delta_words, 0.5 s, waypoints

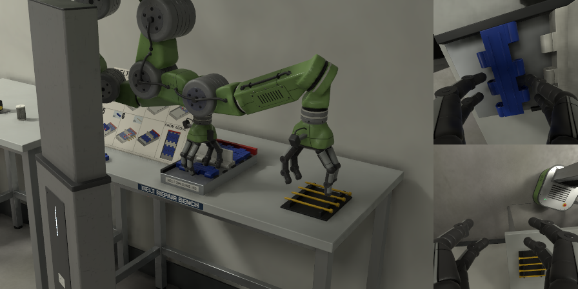R 223 566 1271, 0 100 0, -79 0 61, 87, tips 18 -59 147, 18 44 146, -18 38 146, -18 -37 147. L -42 740 1766, -3 100 -1, 76 3 64, 61, tips 18 38 147, 18 -39 147, -18 -46 147, -18 59 147. Base. Camera 795, 0 35 94, 100 -1 0

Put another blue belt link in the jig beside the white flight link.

R left 1 tipaway 0 close 1t500500500i500500499m500500500r500500500 L left 1 up 9 near 2 tipaway 11 cw 1 tipright 14 close 1t500500500i500499500m500500500r500500500 B500500500
